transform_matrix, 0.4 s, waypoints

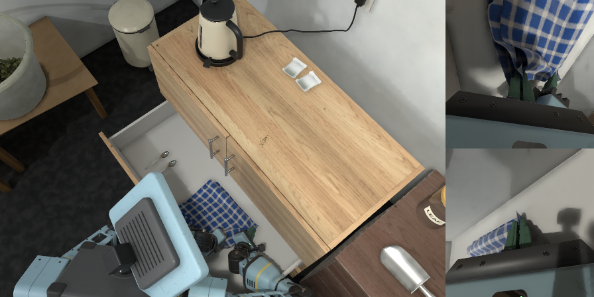R 498 -372 32, 75 -25 -61, -61 -61 -50, 4. L 423 -246 73, 19 -31 -93, 68 -64 35, 3. Camera 121 -319 1767, 39 6 -92, 12 -99 -2
right matrix: 0.245 -0.615 0.750 0.498 -0.754 -0.607 -0.251 -0.372 0.609 -0.504 -0.612 0.032; gripper: 0.004
left matrix: 0.708 0.681 0.189 0.423 0.701 -0.643 -0.309 -0.246 -0.089 0.351 -0.932 0.073; gripper: 0.003

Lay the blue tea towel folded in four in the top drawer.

right matrix: 0.245 -0.616 0.749 0.493 -0.754 -0.606 -0.252 -0.376 0.609 -0.503 -0.613 0.027; gripper: 0.006
left matrix: 0.709 0.680 0.188 0.423 0.700 -0.644 -0.310 -0.246 -0.090 0.351 -0.932 0.073; gripper: 0.000
